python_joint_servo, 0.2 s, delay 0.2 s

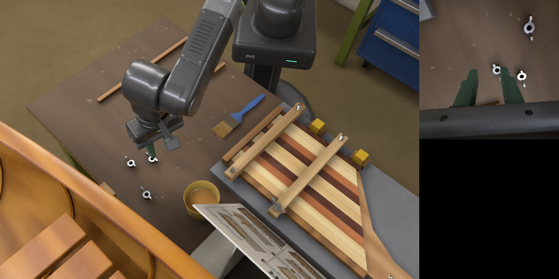R joints 19 50 64 0 66 -61, 613 -257 89, 0 0 -100, 67 -74 0, 30. Torso joints 447. Base. Camera 1040 -97 846, -52 -6 -85, -14 99 2
arm.servo_j([0.329, 0.867, 1.117, 0.003, 1.156, -1.070])
arm.gripper.move(0.030)
torso.move(0.447)
base.move(0.000, 0.000, 0.000)

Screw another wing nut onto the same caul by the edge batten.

arm.servo_j([0.374, 0.921, 1.129, -0.001, 1.092, -1.447])
